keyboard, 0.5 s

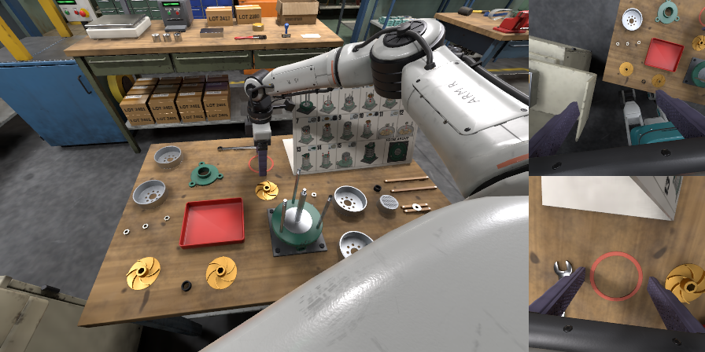R -11 485 497, 0 100 0, 11 0 -99, 104. L -324 41 117, 0 100 0, 88 0 48, 128. Base. Head -29 49. Camera 503, 0 75 66, 100 0 0

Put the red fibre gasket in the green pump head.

R> f4 x3
